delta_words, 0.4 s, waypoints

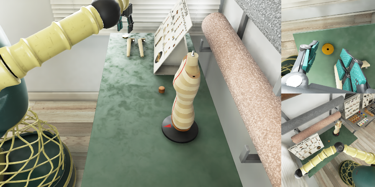R -90 639 1321, 0 100 0, 92 0 -39, 56. Base. Camera 698, 0 66 75, 100 -1 0

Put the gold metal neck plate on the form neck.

R down 40 tipaway 0 B500500500
